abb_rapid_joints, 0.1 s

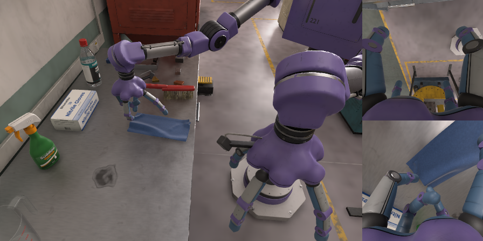R joints 54 15 42 49 -119 -11, 740 -438 57, -1 0 -100, 76 65 -1, 34, tips 0 -26 178, 140 0 160, 0 27 179, 26 0 113. L joints 74 -6 34 48 -141 141, 787 199 252, -2 8 -100, -13 -99 -8, 195, tips 0 110 179, 110 0 179, 0 -110 179, -110 0 179. Camera 1112 256 702, -51 -54 -67, -73 68 1
T_ROB_R: MoveAbsJ [54.0,15.0,41.6,49.1,-119.4,-11.4], vmax, fine, tool0;
T_ROB_R: g_MoveTo 33.6;
T_ROB_R: Set_thumb [0.0,-25.8,178.0];
T_ROB_R: Set_index [140.3,0.0,160.4];
T_ROB_R: Set_middle [0.1,27.4,178.8];
T_ROB_R: Set_ring [25.6,0.0,113.4];
T_ROB_L: MoveAbsJ [74.1,-6.4,33.8,48.1,-140.9,141.5], vmax, fine, tool0;
T_ROB_L: g_MoveTo 195.4;
T_ROB_L: Set_thumb [0.0,109.8,178.8];
T_ROB_L: Set_index [109.9,0.0,178.8];
T_ROB_L: Set_middle [0.0,-109.9,178.8];
T_ROB_L: Set_ring [-109.9,0.0,178.8];

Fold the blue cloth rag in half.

T_ROB_R: MoveAbsJ [55.7,14.6,38.9,47.8,-118.0,-5.9], vmax, fine, tool0;
T_ROB_R: Set_thumb [0.0,-25.7,177.9];
T_ROB_R: Set_index [139.8,0.0,160.2];
T_ROB_R: Set_middle [0.2,27.5,178.8];
T_ROB_R: Set_ring [25.5,0.0,114.0];
